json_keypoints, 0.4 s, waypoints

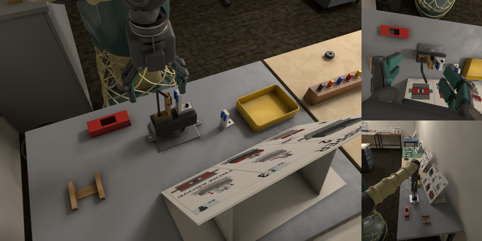R 691 -27 194, -1 0 -100, 7 100 0, 95. Camera 1069 -88 601, -55 17 -81, 30 96 0
{"arm": {"points": [691.6, -27.0, 313.6, 687.2, -84.5, 193.6, 694.9, 30.7, 193.7]}}

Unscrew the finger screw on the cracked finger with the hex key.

{"arm": {"points": [691.3, -26.9, 313.6, 647.0, -64.5, 193.8, 734.8, 10.4, 193.4]}}
